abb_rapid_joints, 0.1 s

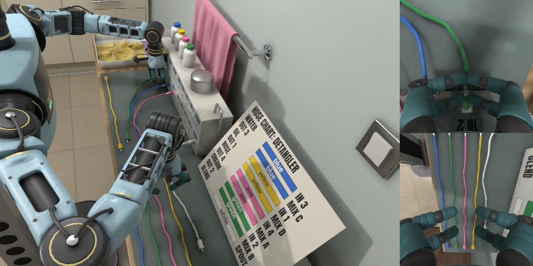R joints 77 76 -79 131 86 -91 55, 362 -261 907, 0 0 -100, 100 0 0, 24, tips 19 -20 109, 19 20 109, -19 20 109, -19 -20 109. L joints 49 58 -54 91 69 -88 -67, 500 346 820, 4 0 -100, 6 100 0, 0, tips 19 6 110, 19 -7 110, -19 -12 109, -19 11 108. Torso joints 655. Base. Camera 224 -723 1590, 31 65 -69, 93 -34 10
T_ROB_R: MoveAbsJ [76.7,75.5,-79.2,131.1,86.0,-90.6,55.3], vmax, fine, tool0;
T_ROB_R: g_MoveTo 24.0;
T_ROB_R: Set_thumb [18.6,-20.0,109.0];
T_ROB_R: Set_index [18.6,20.3,109.3];
T_ROB_R: Set_middle [-18.6,20.3,108.9];
T_ROB_R: Set_ring [-18.6,-20.3,109.3];
T_ROB_L: MoveAbsJ [49.5,58.2,-54.3,91.0,68.7,-87.8,-67.0], vmax, fine, tool0;
T_ROB_L: g_MoveTo 0.0;
T_ROB_L: Set_thumb [18.6,5.6,110.1];
T_ROB_L: Set_index [18.6,-7.3,110.0];
T_ROB_L: Set_middle [-18.6,-11.8,108.5];
T_ROB_L: Set_ring [-18.6,10.6,107.8];
Set_torso [655.1];
Set_base [0.0,0.0,0.0];

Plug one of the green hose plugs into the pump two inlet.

T_ROB_R: MoveAbsJ [76.7,75.3,-79.2,130.8,86.0,-90.6,55.2], vmax, fine, tool0;
T_ROB_R: Set_thumb [18.6,-20.4,109.0];
T_ROB_R: Set_index [18.6,20.8,108.8];
T_ROB_R: Set_middle [-18.6,20.6,108.8];
T_ROB_R: Set_ring [-18.6,-20.9,108.6];
T_ROB_L: MoveAbsJ [50.1,57.3,-54.4,89.9,68.8,-88.6,-67.4], vmax, fine, tool0;
T_ROB_L: Set_thumb [18.6,-3.2,103.1];
T_ROB_L: Set_index [18.6,6.1,99.2];
T_ROB_L: Set_middle [-18.6,-0.3,100.7];
T_ROB_L: Set_ring [-18.6,0.5,100.6];
